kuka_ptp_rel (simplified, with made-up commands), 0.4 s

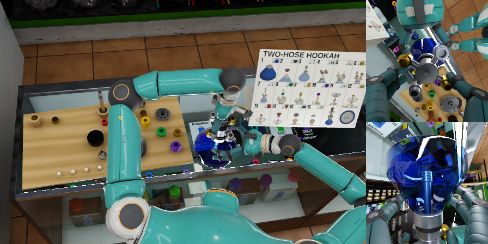R joints 62 55 -52 117 102 -36 -118, 408 32 86, 8 90 -42, -100 8 -2, 91, tips 0 -52 146, 12 63 147, -12 49 147. L joints 108 46 -67 97 -71 99 -117, 409 50 174, 1 -1 -100, -97 25 -1, 76, tips 0 48 145, 12 -45 147, -12 -45 146. Torso joints 486. Base. Camera -257 95 1190, 54 6 -84, 22 -97 7

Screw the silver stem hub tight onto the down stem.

R: PTP_REL {A1 -0.04, A2 0.06, A3 0.04, A4 0.05, A5 0.04, A6 0.01, A7 -0.04}
R: GRIP(77.1)
L: PTP_REL {A1 -0.01, A2 -0.08, A3 0.00, A4 -0.02, A5 -0.05, A6 0.00, A7 -0.14}
L: GRIP(109.9)
L: SET_thumb({thumb_x 0.0, thumb_y 21.5, thumb_z 2.6})
L: SET_index({index_x 0.0, index_y -18.5, index_z 2.1})
L: SET_middle({middle_x 0.0, middle_y -21.3, middle_z 2.2})
